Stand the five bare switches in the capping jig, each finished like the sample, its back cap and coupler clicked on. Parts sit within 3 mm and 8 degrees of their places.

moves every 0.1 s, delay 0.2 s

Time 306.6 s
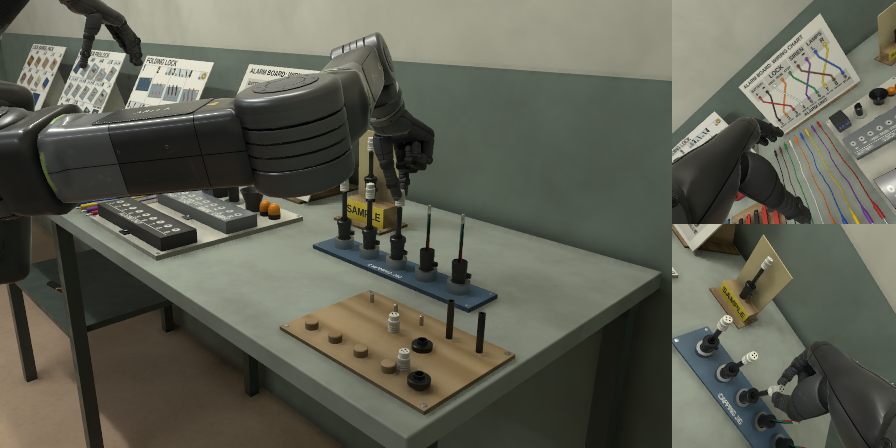C519 R525561485512599494551499586002t516535624i516559625m507545562r490543556l478542551e490522391 L382519584499600500426499432096t515512623i521394624m504394625r487393622l472396602e306523570

R500498499
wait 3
R499500499
hold
R499501499
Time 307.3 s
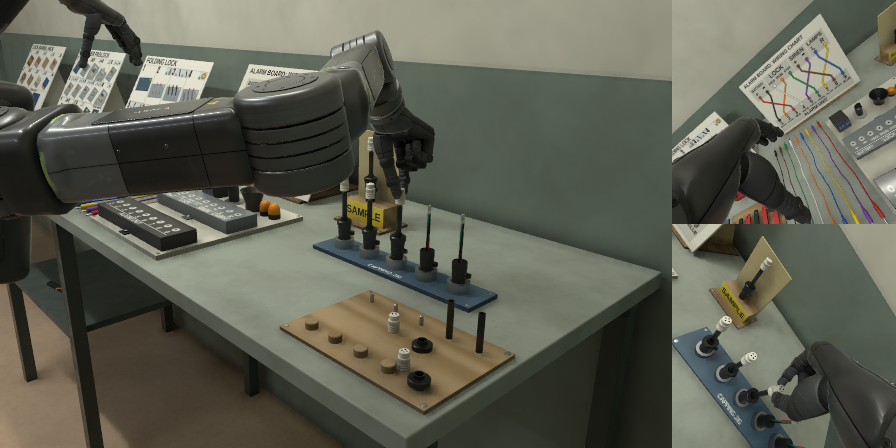C519 R525561485512599494551499586002t516535624i516559625m507545562r490543556l478542551e490522391 L382519584499600500426499432096t515512623i521394624m504394625r487393622l472396602e306523570

R499501500
R499501499
R499500499
hold
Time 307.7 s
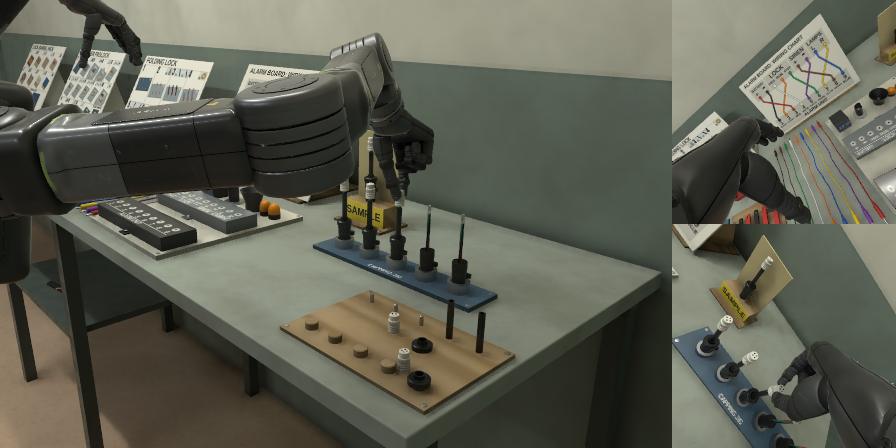C519 R525561485512599494551499586002t516535624i516559625m507545562r490543556l478542551e490522391 L382519584499600500426499432096t515512623i521394624m504394625r487393622l472396602e306523570

hold
Rt501507498i501493498
Rt500501500i500499500
Rt500499500i500501500
Rt500498500i500501500
Rt500498500i500502500
Rt500498500i499503500
Rt500492500i499508500m500499504r500499502l500498503
Rt500490500i500510500r500498506
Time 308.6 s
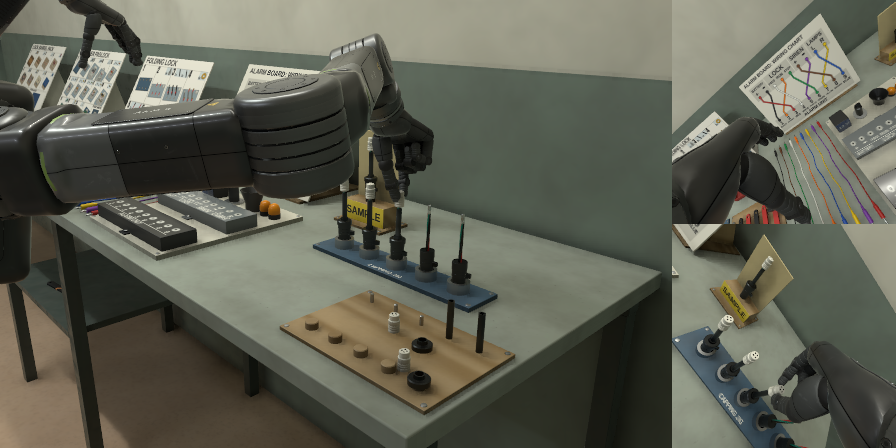C519 R525562485512599494551499586006t515532625i516561626m507545562r490543556l478542551e490522391 L382519584499600500426499432096t515512623i521394624m504394625r487393622l472396602e306523570

Rm500499508r500499505l501498506
Rm500500505r500499503l501500504
Rm499500506r500500502l501500502
Rm499500504r500500502l500500502
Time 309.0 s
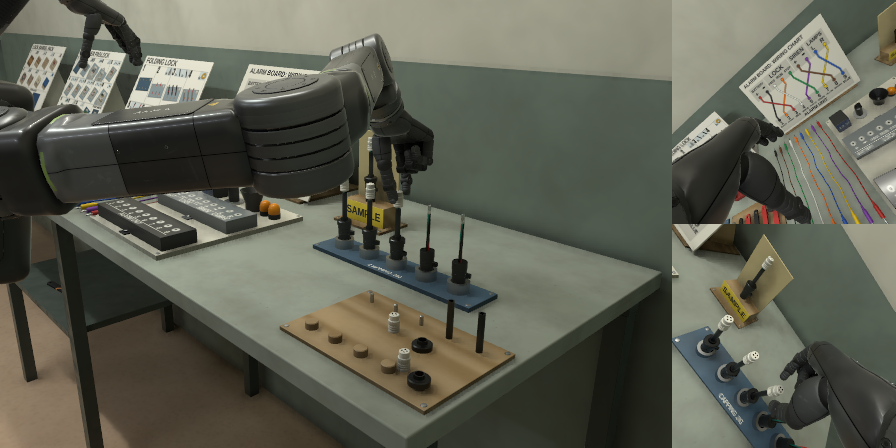C519 R525562485512599494551499586020t515523625i515571626m507544569r490541561l478540555e490522391 L382519584499600500426499432096t515512623i521394624m504394625r487393622l472396602e306523570

Rm500500502r500500502
Rm500500502r500500502l500500502
Rr500500502
hold
Rl500499501
Rr500499501
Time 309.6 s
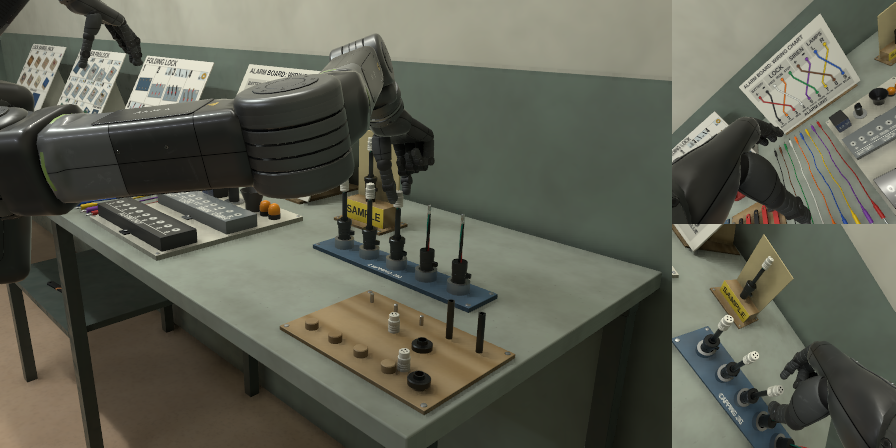C519 R525562485512599494551499586021t515522625i516572626m506543574r490541565l478540559e490522391 L382519584499600500426499432096t515512623i521394624m504394625r487393622l472396602e306523570

R499498499
R499496499
R499493500l501500500
R499491500
R499490500
R499491499
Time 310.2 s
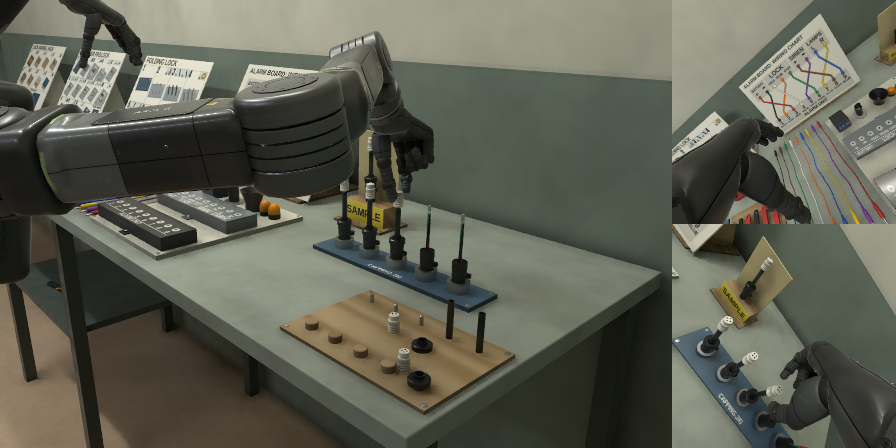C519 R524561485512599494551499586021t515522625i516572626m506543574r490540566l478539560e490522391 L382519584499600500426499432096t515512623i521394624m504394625r487393622l472396602e306523570

R500492499
R500494499
hold
hold
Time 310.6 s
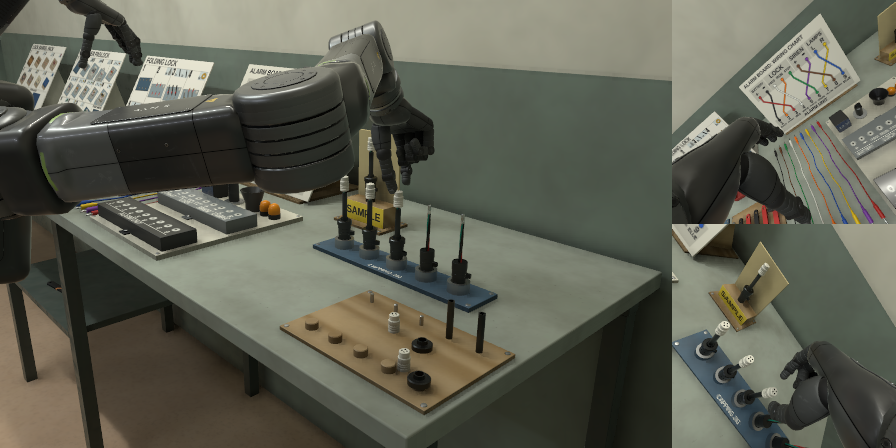C519 R524557485513599494551499586021t515522625i516572626m506543574r490540566l479539560e490521391 L382519584499600500426499432096t515512623i521394624m504394625r487393622l472396602e306523570

R499499499
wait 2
R500490498
R500482494501500501500
R500483479502500503500
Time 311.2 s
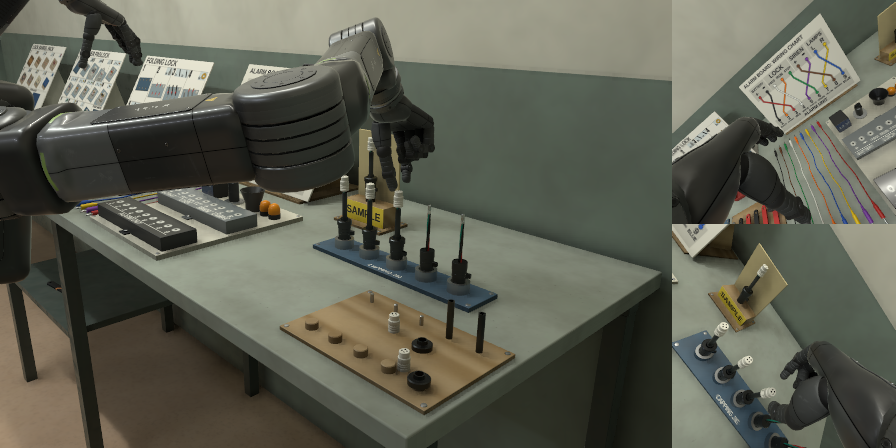C519 R524557485512599493551499586021t515522625i516572626m506543574r490540566l479539560e490521391 L382519584499600500426499432096t515512623i521394624m504394625r487393622l472396602e306523570

R501493462503500506500
R501500453503500506500e487509460
R500505452503500506500
R499508454503500505500
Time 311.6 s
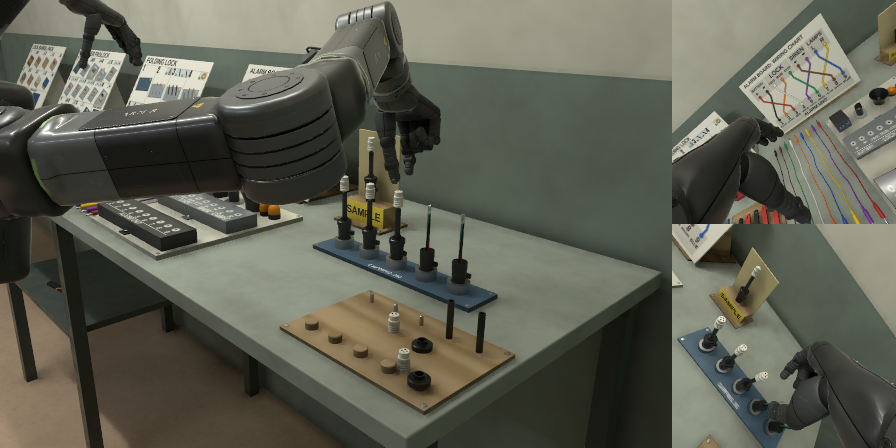C519 R524552475507600497551499586021t515522625i516572626m506543574r490540566l479539560e488521385 L382519584499600500426499432096t515512623i521394624m504394625r487393622l472396602e306523570

R499512454502500504500
R499512454502500504500
R499512454502500504500
R499511455501500504500
